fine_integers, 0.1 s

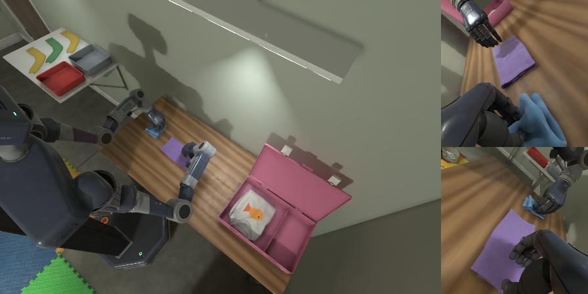R 495 -185 53, 0 1 -100, 3 100 1, 34, tips 15 22 124, 21 71 125, 4 71 125, -12 71 121, -28 73 109. L 541 113 24, 0 0 -100, 0 100 0, 13, tips 14 -25 124, 21 -53 126, 3 -53 126, -12 -49 122, -28 -50 109. Base. Camera 118 -602 1161, 43 25 -87, 59 -81 6
49528,-18550,5321,541,31377,105,3370,1511,2231,12429,2104,7095,12506,386,7106,12486,-1218,7124,12149,-2799,7346,10945,54127,11265,2392,26,31370,-19,1349,1450,-2473,12448,2060,-5350,12580,343,-5294,12557,-1237,-4881,12220,-2809,-4980,10947,0,0,0

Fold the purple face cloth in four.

49564,-18533,5302,541,31382,93,3389,1502,2182,12408,2108,7108,12502,391,7179,12474,-1246,7049,12213,-2786,7307,10941,54067,11363,2004,1,31443,6,0,1654,-4909,11799,1961,-4002,12077,446,-4445,12252,-1223,-4695,12133,-2766,-4987,10939,-7,3,-3
